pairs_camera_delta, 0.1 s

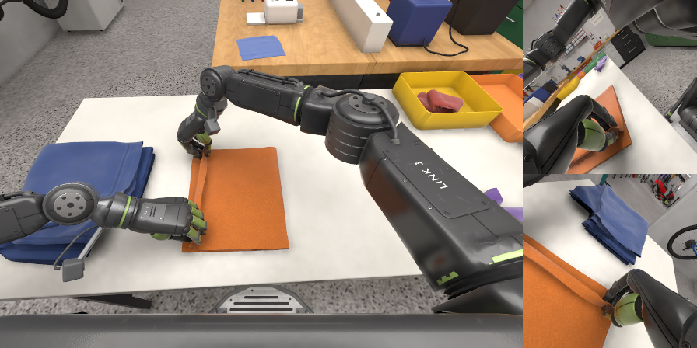R -166 -58 625, 12 56 82, -99 12 7, 3, tips 15 36 125, 21 55 126, 4 55 125, -13 54 122, -28 54 109. L -149 141 486, 28 53 80, -96 20 20, 3, tips 14 -37 125, 21 -56 126, 4 -56 126, -13 -53 122, -28 -54 109. Base. Head 0 55. Camera 506, 0 -57 -82

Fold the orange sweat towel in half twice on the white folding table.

R: position x=-5 y=-1 z=+0 rotation rx=-0.6 ry=-2.4 rz=+1.7 grip=+15 thumb thumb_x=+0 thumb_y=-11 thumb_z=-1 index index_x=-1 index_y=+14 index_z=-2 middle middle_x=+0 middle_y=+14 middle_z=+0 ring ring_x=+1 ring_y=+10 ring_z=+0 little little_x=+0 little_y=+14 little_z=+0 | L: position x=-6 y=+0 z=+0 rotation rx=-0.1 ry=-2.4 rz=+1.7 grip=+13 thumb thumb_x=+1 thumb_y=+11 thumb_z=-1 index index_x=-1 index_y=-12 index_z=-2 middle middle_x=+0 middle_y=-12 middle_z=-2 ring ring_x=+1 ring_y=-9 ring_z=-1 little little_x=+0 little_y=-11 little_z=+0 | base forward=+0 left=+0 turn_left=+0.0
